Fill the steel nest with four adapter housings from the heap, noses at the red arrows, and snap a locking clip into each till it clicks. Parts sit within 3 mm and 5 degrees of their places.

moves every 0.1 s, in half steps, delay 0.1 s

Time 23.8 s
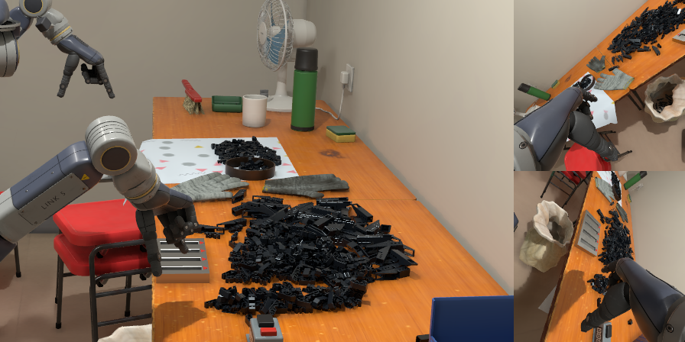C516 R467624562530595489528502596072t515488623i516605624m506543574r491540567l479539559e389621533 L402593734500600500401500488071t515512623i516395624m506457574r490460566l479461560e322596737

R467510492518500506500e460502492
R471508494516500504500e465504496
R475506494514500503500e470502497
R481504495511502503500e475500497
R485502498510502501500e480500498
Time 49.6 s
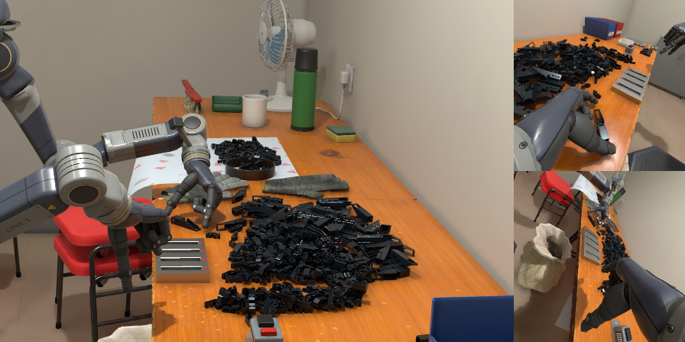C516 R458627561525597506529486595072t515488623i516605624m506543574r491540567l479539559e377621531 L467643671458572444418497557060t515504624i515402625m506456574r490459565l478460559e395627703

L500484496513540487500r500501501
L500490496515550482500
L499492494515554479500
L499492494514554477500
L497492495511554477500
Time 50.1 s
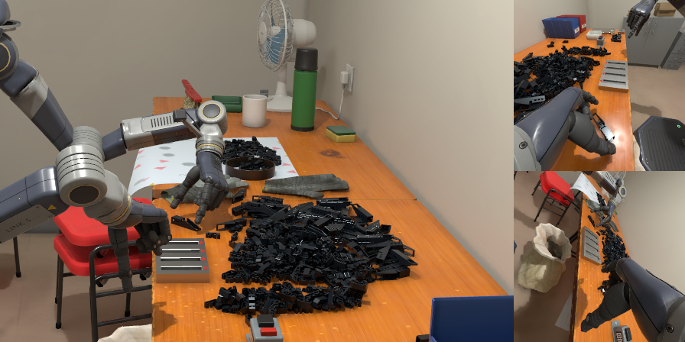C516 R458627561525597506529486595072t515488623i516605624m506543574r491540567l479539559e377621531 L466641671453584472447498585059t515504624i515403626m506456574r490460566l479461560e405620705

L497492495509554476500
L495492496508556474500
L495492496504556472500
L493492497499554472500e518478506
L495492499498554473500e514474519
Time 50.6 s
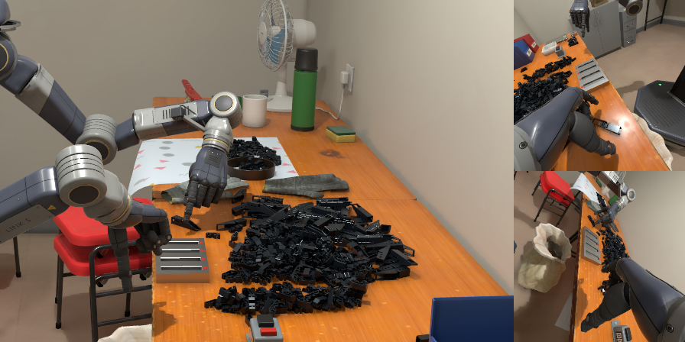C516 R458627561525597506529486595072t515488623i516605624m506543574r491540567l479539559e377621531 L466640670471596501502499600059t515504624i515403626m506456574r490460566l479461560e414612705

L494494501496554474500e513470532
L494496501492554475500e511466538
L495494503490554476500e510464536
L495494503489548478500e510466531
L496496500489536486500e507472524
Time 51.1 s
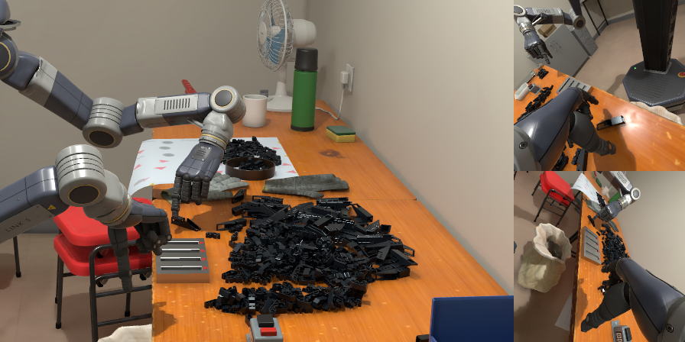C516 R458627561525597506529486595072t515488623i516605624m506543574r491540567l479539559e377621531 L467639671496600503550499587059t515504624i515403626m506456574r490460566l479461560e416603715

L496498500493522493500
hold
hold
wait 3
L499500503t500491500i500507500
L498502504500502500500t500488500i500510500
